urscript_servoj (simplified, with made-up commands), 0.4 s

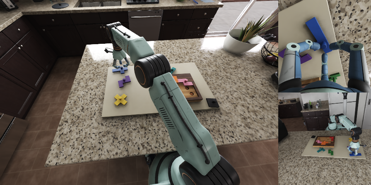R joints -24 53 35 -4 80 75, 620 271 51, 5 1 -100, 63 -77 2, 28, tips 0 -22 133, 19 11 133, -19 11 132. Torso joints 235. Base. Camera 44 202 554, 54 -6 -84, -11 -99 0
servoj([-0.4146, 0.9227, 0.6194, -0.0756, 1.3962, 1.3021])
rq_move(204)
set_thumb([0.000, -0.022, 0.133])
set_index([0.019, 0.011, 0.133])
set_middle([-0.019, 0.011, 0.132])
set_torso([0.235])
set_base([0.000, 0.000, 0.0000])

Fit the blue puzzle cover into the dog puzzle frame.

servoj([-0.4141, 0.9173, 0.6946, -0.0768, 1.3260, 1.3077])
set_base([0.000, 0.000, 0.0002])
